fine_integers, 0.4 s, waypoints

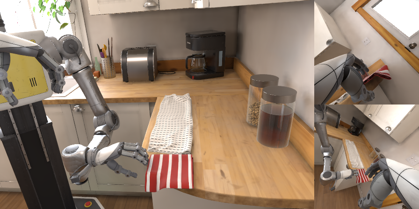R 590 -6 347, 0 6 -100, 0 100 6, 71, tips 12 7 134, 25 95 135, 7 95 135, -12 95 131. L 587 231 9, 57 58 -58, -41 -40 -82, 59, tips 12 -14 134, 25 -89 136, 6 -89 135, -11 -90 131. Camera 1133 -75 492, -74 55 -38, 62 78 -7
59013,-589,34689,-28,31383,905,7109,1154,747,13377,2502,9475,13521,674,9477,13512,-1154,9505,13139,58661,23105,878,-20504,8504,-4245,5917,1249,-1351,13408,2481,-8885,13564,648,-8892,13544,-1150,-8953,13094

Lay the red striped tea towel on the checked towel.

59012,-529,34689,-35,31384,887,7089,1183,773,13357,2500,9492,13520,669,9445,13519,-1151,9522,13139,61420,25951,340,-20546,8564,-4264,5963,1212,-1332,13406,2462,-8855,13563,628,-8832,13541,-1151,-8984,13093
